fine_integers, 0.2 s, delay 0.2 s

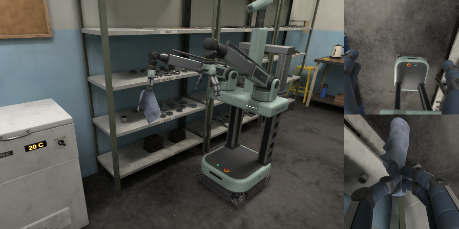R 710 -345 967, 13 -3 -99, 58 81 5, 0, tips 0 -10 146, 12 6 147, -12 6 147. L 683 170 1081, 0 0 -100, 0 -100 0, 126, tips 0 75 145, 12 -74 147, -12 -74 147. Camera 1621 976 1442, -60 -70 -38, -77 64 2
70959,-34494,96740,9269,28593,113,0,0,-1019,14646,1151,638,14686,-1151,603,14728,68331,17032,108105,-31414,0,9,12610,0,7515,14544,1151,-7409,14652,-1152,-7409,14653

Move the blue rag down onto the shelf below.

71039,-34524,100605,9264,28591,129,0,0,835,13769,1151,-628,14105,-1151,-805,14052,68344,17084,112001,-31413,0,2,12610,0,7515,14544,1151,-7409,14652,-1152,-7409,14652
